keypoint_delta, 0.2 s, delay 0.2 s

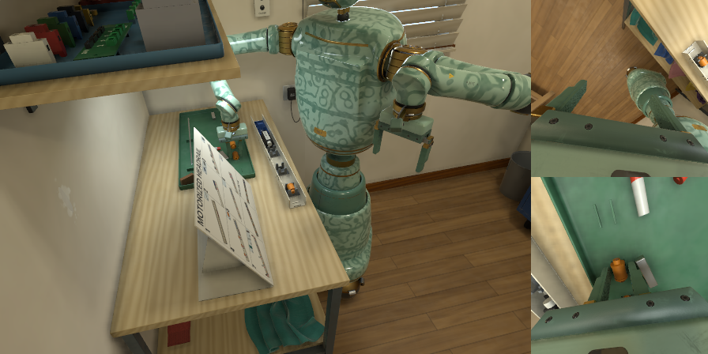R -163 709 1074, 0 100 0, -98 0 -21, 32. L 309 487 684, 1 100 -1, -67 1 74, 110. Base. Camera 735, -4 61 79, 100 6 0

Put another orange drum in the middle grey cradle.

R500503501500500498500499498 L500500500 B500500500
